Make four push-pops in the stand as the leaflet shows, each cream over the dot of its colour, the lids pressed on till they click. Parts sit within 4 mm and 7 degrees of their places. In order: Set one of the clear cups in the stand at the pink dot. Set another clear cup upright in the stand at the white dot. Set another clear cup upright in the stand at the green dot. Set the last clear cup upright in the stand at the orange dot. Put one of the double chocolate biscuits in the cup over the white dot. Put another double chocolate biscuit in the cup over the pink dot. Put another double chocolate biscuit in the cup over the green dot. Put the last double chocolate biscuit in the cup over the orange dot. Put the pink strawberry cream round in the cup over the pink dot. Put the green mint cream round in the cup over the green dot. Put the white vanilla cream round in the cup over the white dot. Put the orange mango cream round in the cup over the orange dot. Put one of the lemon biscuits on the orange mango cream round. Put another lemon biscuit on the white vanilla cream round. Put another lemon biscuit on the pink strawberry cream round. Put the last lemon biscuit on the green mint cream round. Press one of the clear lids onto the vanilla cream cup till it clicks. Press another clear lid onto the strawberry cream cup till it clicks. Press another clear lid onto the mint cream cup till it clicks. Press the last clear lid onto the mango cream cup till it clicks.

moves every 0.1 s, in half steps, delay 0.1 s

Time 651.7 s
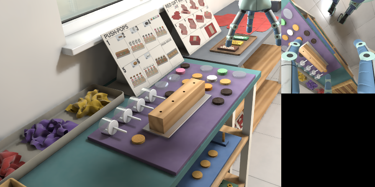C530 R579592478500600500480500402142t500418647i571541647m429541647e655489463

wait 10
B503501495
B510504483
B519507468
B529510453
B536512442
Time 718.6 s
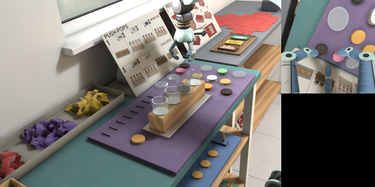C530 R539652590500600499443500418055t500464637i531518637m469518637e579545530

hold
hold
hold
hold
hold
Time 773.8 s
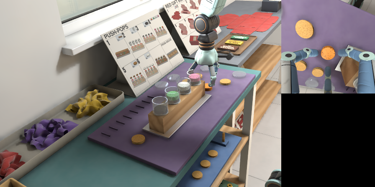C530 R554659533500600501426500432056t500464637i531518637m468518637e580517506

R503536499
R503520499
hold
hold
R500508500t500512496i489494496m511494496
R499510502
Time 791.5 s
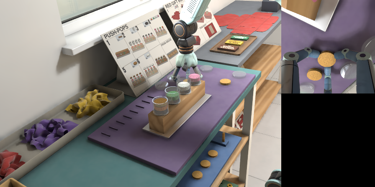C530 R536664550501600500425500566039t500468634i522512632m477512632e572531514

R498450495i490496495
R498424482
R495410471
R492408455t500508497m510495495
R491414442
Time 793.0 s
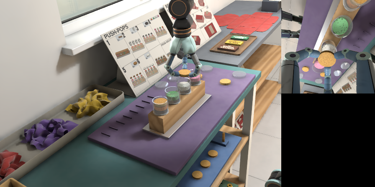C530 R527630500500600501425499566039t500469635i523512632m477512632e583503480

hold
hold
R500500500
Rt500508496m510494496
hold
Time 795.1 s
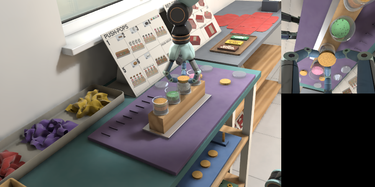C530 R526635501500600500425500566048t500466635i526515633m473515634e579506482

R500502500t500494504i505503504m496503503
Rt500498501
R500484506t500503499
R503454516t500504498
R512446538
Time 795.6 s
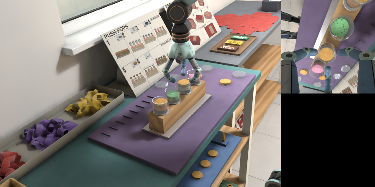C530 R527630502500600500425500566057t500463638i532518637m469518637e582504482

R521460567500498500500
R526486583500494500500
R529510588501494498500
R531526589501496498500
R529534588502496501500
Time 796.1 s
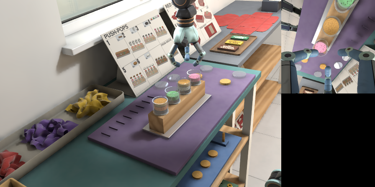C530 R534628524501600499422501563056t500464637i532518637m469518637e586504490

R529540586502494501500
R531542583502494501500
R531548583502494501500
R529552580503494499500
R528554578503496499500
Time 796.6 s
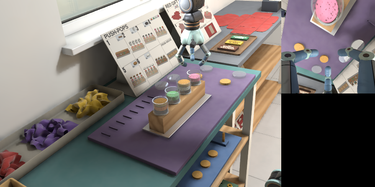C530 R543641547500600500419500558056t500464637i532518637m469518637e583514504

R526554572502496501500
R521550560500496500500
R517546548500496500500
R510534533
R504516514
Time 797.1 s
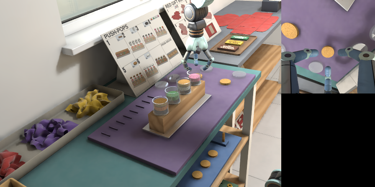C530 R549653561500600499417501556056t500464637i532518637m469518637e582523515

hold
hold
hold
hold
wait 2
R501524498
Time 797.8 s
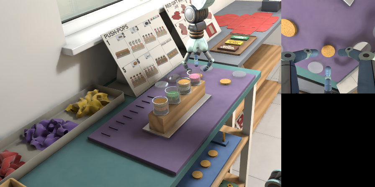C530 R549654562500600500417500556056t500464637i532518637m469518637e582525517

R499548497502498501500
R499548497
R498536499
R500520500
hold
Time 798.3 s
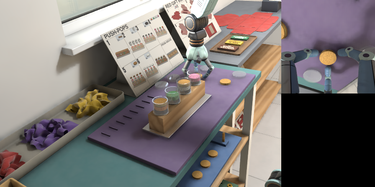C530 R549663562500600501416500555055t500464636i532517637m469517637e579531520

hold
R500512500t500511497i489494496m511494496
R501516498
R500516500t500511497
Rt500503500i500501499m499501499
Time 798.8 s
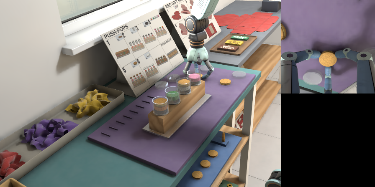C530 R549664562500600500416500555041t500471634i525514634m475514634e579531520

Rt500497502i493497496m507497496
Rt500501501i489495494m511494494
Rt500505500i486493493m514493493
R498504499
R496484492
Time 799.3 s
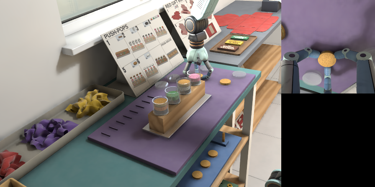C530 R549664562501600500416500555040t500469633i523512632m476512632e579532520

R494460481i489495495
R493440464
R492434451
R487432440t500507497m512495495
R484436435
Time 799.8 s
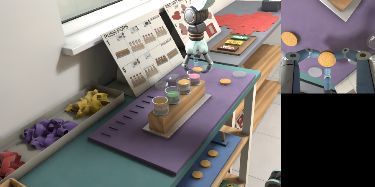C530 R546649551500600501416499555039t500469635i524512632m477512632e582518509

R486440432
R486442425
R483446420
R483452420
R485456423
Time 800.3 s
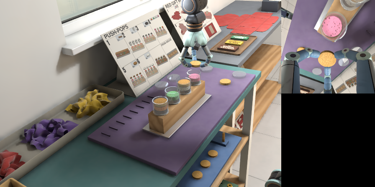C530 R542634530500600501416499555039t500469635i524512632m477512633e586506493

R486466430
R490486444
R492502455
R495506477
R498502493
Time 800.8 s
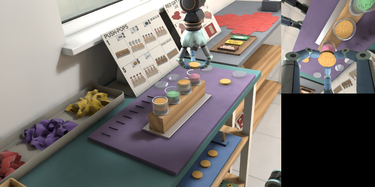C530 R539630516500600501416499555039t500469635i524512632m477512633e588502486

R500502500498500499500t500508496i489496496
hold
hold
hold
hold
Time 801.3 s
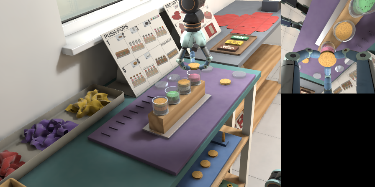C530 R539630516500600500416500555039t500470634i524512633m477512633e588502486

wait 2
R499508502
R499518504
R497524503
R497522501
R500512500
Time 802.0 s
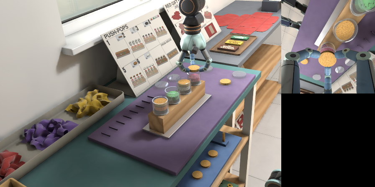C530 R538634517500600500416500555039t500470634i524512633m477512633e585504488

R502504501
Rm511494495
hold
Rt500505497i491496497m508496497
Rt500502499i497498499m503499499
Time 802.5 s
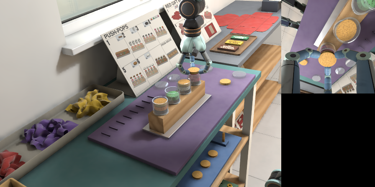C530 R538635517500600500416500555039t500470634i524512633m477512633e585505488

Rt500499500i501500500m500501500
Rt500497500i503501500m498502500
Rt500495502i504503500m496502500
Rt500492505i508506504m492505504
Ri508506505m494504504
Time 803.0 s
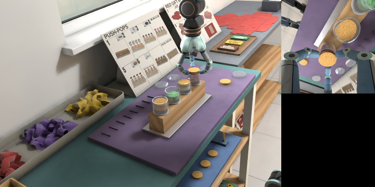C530 R538635517500600500416500555047t500467634i527514634m473514634e585504488

Rt500493504i503503503
Rt500496501m500501500
Rt500499499i498499499
R501498503t500503498
R518480515t500502500
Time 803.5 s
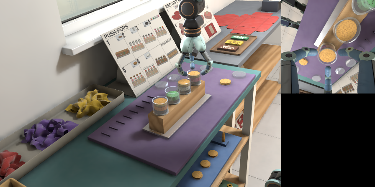C530 R539635517500600500416500555057t500462637i532518637m469518637e585505488

R537466528t500501501
R558476541
R573494553
R577514559
R576528556
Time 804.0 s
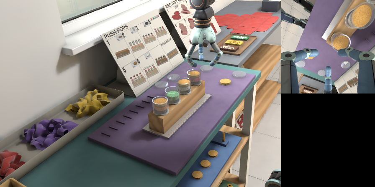C530 R553631527500600500416500555056t500464637i531518637m469518637e594501491

R576540554
R571548552
R561560544
R549566536
R532568524
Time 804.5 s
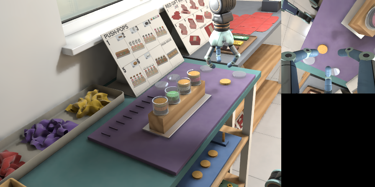C530 R572644540500600500416500555056t500464637i531518637m469518637e595507505

R516558510
R506534502
hold
hold
hold
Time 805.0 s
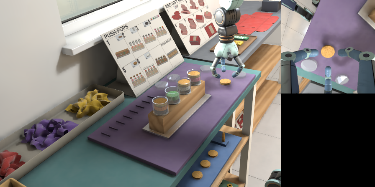C530 R575654542500600500416500555056t500464637i531518637m469518637e592512510

hold
hold
hold
R500524500
R501546498
R500546500
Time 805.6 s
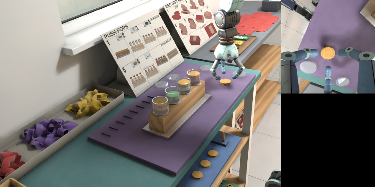C530 R575659542500600500416500555056t500464637i531518637m469518637e590516513

R500534500
R501520498
R500508500
hold
hold
R500512500t500512496i489494496m510494496
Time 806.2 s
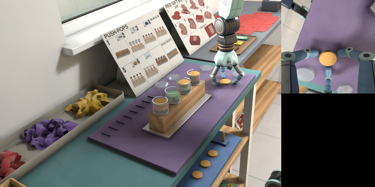C530 R575663542500600500416500555056t500464636i531518637m469518636e588519516

R500516500
Rm510494497
R497510503502502501500t500502501i499500499m502499499
Rt500497502i494497497m506497497
Rt500501501i490495495m510494495
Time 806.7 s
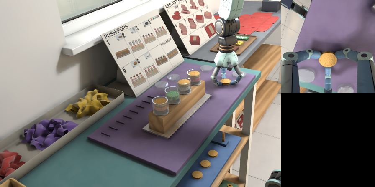C530 R576664542501600501417500555042t500470633i525514633m476514633e588520516

R497508501t500505500i487493493m513493493
R497502501i488494494m512494494
R496480501i489495495
R492452497m511495495
R486426487
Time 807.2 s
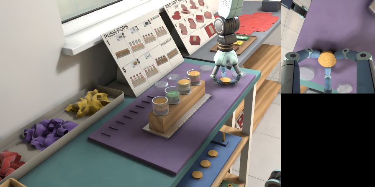C530 R575660542500600501417500555039t500469635i523512632m477512632e590516513

R478414478
R468418465t500507497
R457428453
R445438445
R436448440
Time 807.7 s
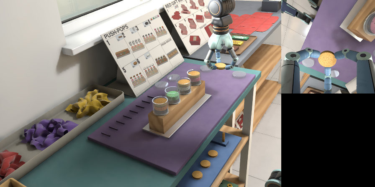C530 R564638532500600501417500556039t500470635i523512632m477512632e594502495

R431460436
R430472433t500507497i490495496m510495495
R429478431
R427482430
R427488430
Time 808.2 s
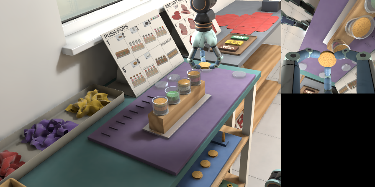C530 R545630514501600502417500556039t500470635i523512632m477512632e591500484

R427494430
R429500429
R432502428
R433504430
R436506433
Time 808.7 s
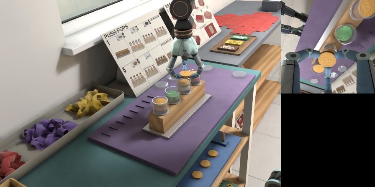C530 R525630494501600501417500556039t500470635i523512632m477512632e582503478

R444504442t500508496i491495496m510495496
R458504456
R476502477
R492500493
hold
